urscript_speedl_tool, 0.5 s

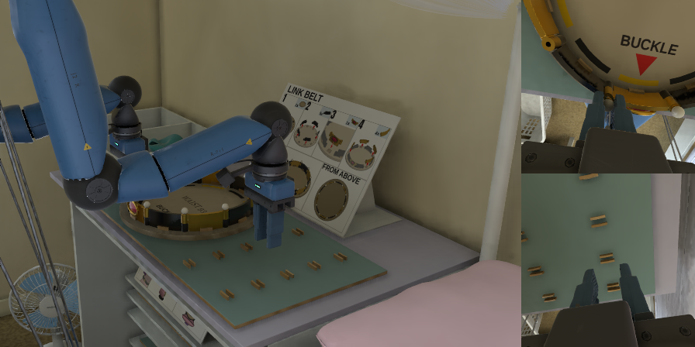R 25 536 1114, 0 100 0, 56 0 -83, 30. L -295 562 1428, 0 100 0, 56 0 -83, 13. Base. Camera 648, 1 34 94, 100 -2 0

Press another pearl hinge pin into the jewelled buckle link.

speedl(in_tool([0.000, 0.000, 0.000, 0.00, 0.00, 0.00]), a=5) # right
rq_move(174) # right
speedl(in_tool([-0.001, 0.000, 0.010, 0.00, 0.00, 0.00]), a=5) # left
rq_move(254) # left
set_base([0.000, 0.000, 0.000])
